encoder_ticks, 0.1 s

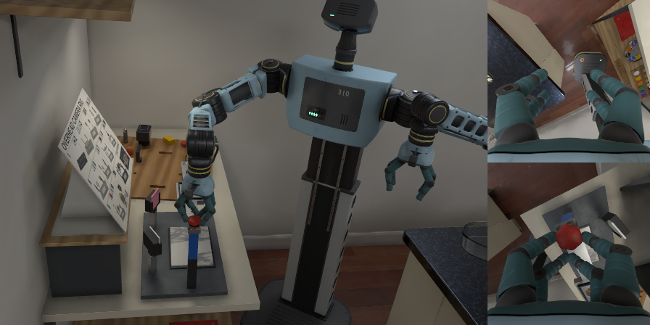R joints 72 24 -64 61 -113 97 -73, 598 -188 254, 0 0 -100, 25 -97 0, 30, tips 19 -23 130, 19 24 131, -19 5 130, -19 -5 130. L joints 83 79 -61 126 -78 108 -41, 361 301 400, 0 0 -100, 0 -100 0, 60, tips 19 38 131, 19 -38 131, -19 -37 131, -19 38 131. Torso joints 829. Base. Camera 1510 353 978, -81 -37 -46, -46 89 9
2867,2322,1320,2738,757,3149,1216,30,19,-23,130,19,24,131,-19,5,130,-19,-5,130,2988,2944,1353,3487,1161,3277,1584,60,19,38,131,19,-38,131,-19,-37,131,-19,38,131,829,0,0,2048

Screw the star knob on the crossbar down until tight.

2863,2315,1329,2741,748,3155,1364,16,19,-4,124,19,-5,119,-19,-20,114,-19,20,114,2988,2944,1353,3488,1162,3277,1585,60,19,39,131,19,-37,131,-19,-38,131,-19,38,131,829,0,0,2048
